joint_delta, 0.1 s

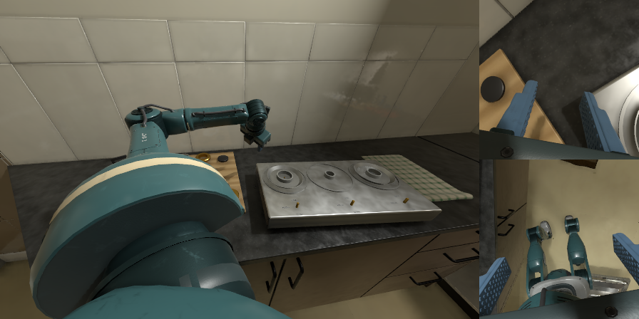R joints 140 21 -97 70 -47 115 -124, 402 -107 479, 0 0 -100, 0 -100 0, 110. L joints 65 92 -63 109 60 -81 35, 423 559 165, 34 44 -83, 32 -89 -34, 47. Torso joints 408. Base. Head 60 34. Camera 73 77 494, 41 72 -56, 87 -50 0

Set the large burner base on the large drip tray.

R503494501486500508496500 L509558479479548520526535 T495 B500500500
